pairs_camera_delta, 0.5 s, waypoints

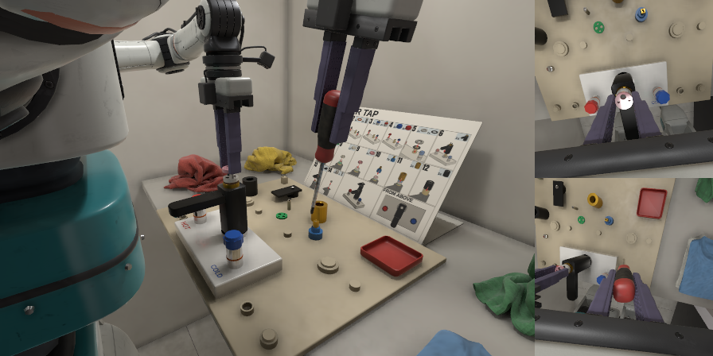R 87 -69 391, -9 85 52, 52 49 -70, 29. L -75 -27 565, 2 93 36, 53 30 -80, 30. Base. Camera 382, -2 -93 -36

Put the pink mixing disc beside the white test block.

R: position x=+0 y=+0 z=+0 grip=-28 | L: position x=+0 y=-7 z=-4 rotation rx=+0.1 ry=+0.0 rz=+0.0 grip=-29 | base forward=+0 left=+0 turn_left=+0.0
